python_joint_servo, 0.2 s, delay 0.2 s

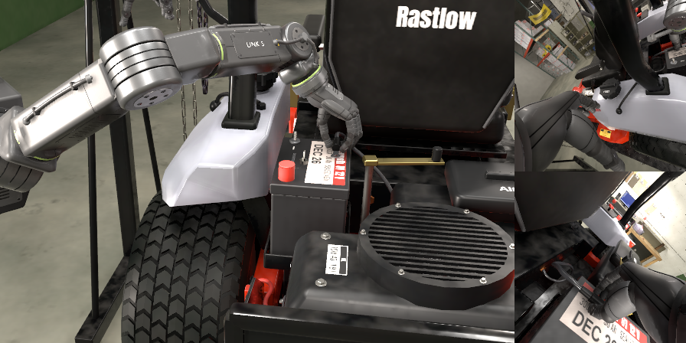R joints -33 136 26 82 95 -63 67, 588 -437 1312, 0 0 -100, 72 -69 0, 15, tips 13 25 104, 18 52 106, 3 53 105, -10 50 102, -23 53 91. L joints 159 3 -108 81 125 -81 70, 404 -80 1496, 0 0 -100, -100 0 0, 81, tips 13 10 103, 18 -89 104, 3 -90 105, -11 -90 102, -24 -88 86. Torso joints 879. Camera -148 -1189 1780, 53 72 -45, 81 -59 0
right.servo_j([-0.583, 2.366, 0.455, 1.423, 1.660, -1.103, 1.167])
right.gripper.move(0.015)
right.move_thumb(0.013, 0.025, 0.104)
right.move_index(0.018, 0.052, 0.106)
right.move_middle(0.003, 0.053, 0.105)
right.move_ring(-0.010, 0.050, 0.102)
right.move_little(-0.023, 0.053, 0.091)
left.servo_j([2.776, 0.054, -1.891, 1.419, 2.174, -1.414, 1.223])
left.gripper.move(0.081)
left.move_thumb(0.013, 0.010, 0.103)
left.move_index(0.018, -0.089, 0.104)
left.move_middle(0.003, -0.090, 0.105)
left.move_ring(-0.011, -0.090, 0.102)
left.move_little(-0.024, -0.088, 0.086)
torso.move(0.879)

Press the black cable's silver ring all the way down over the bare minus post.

right.gripper.move(0.011)
right.move_thumb(0.013, 0.027, 0.104)
right.move_index(0.018, 0.048, 0.105)
right.move_middle(0.003, 0.052, 0.105)
right.move_ring(-0.011, 0.045, 0.103)
right.move_little(-0.023, 0.046, 0.091)
